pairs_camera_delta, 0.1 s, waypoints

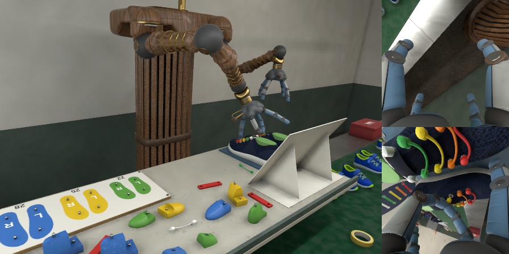R 374 29 1429, 49 86 15, 36 -35 86, 0, tips 0 -8 163, 131 0 169, 0 9 164, -131 0 169. L 544 -205 1824, -5 95 31, -79 15 -60, 195, tips 0 110 179, 110 0 179, 0 -110 179, -110 0 179. Base. Camera 557, 4 -95 -31

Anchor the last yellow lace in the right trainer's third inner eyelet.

R: position x=+1 y=+3 z=+1 rotation rx=+0.2 ry=-0.5 rz=+0.1 grip=+1 thumb thumb_x=+0 thumb_y=+4 thumb_z=-3 index index_x=-1 index_y=+0 index_z=+0 middle middle_x=+0 middle_y=-4 middle_z=-3 ring ring_x=+1 ring_y=+0 ring_z=+0 | L: position x=+0 y=+0 z=+0 rotation rx=+0.0 ry=+0.0 rz=-0.1 | base forward=+0 left=+0 turn_left=+0.0
